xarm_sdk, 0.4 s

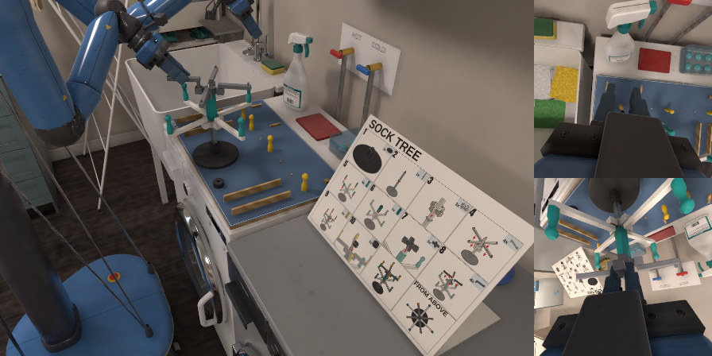R 423 -31 1117, 61 -34 -72, 49 87 0, 11. L 705 122 1149, 52 -6 -85, -8 -100 1, 26. Base. Camera 171 -1037 1570, 35 70 -62, 90 -45 0
right.set_servo_cartesian([422.6, -30.6, 1116.5, 179.9, 44.3, 150.6])
right.set_gripper_position(102)
left.set_servo_cartesian([705.1, 122.3, 1149.0, 179.1, -31.8, -4.3])
left.set_gripper_position(235)
base.move(0.0, 0.0, 0.0)

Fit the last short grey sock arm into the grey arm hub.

right.set_servo_cartesian([422.8, -30.5, 1102.5, 180.0, 45.2, 150.6])
right.set_gripper_position(0)
left.set_servo_cartesian([705.4, 122.4, 1148.8, 179.1, -31.7, -4.3])
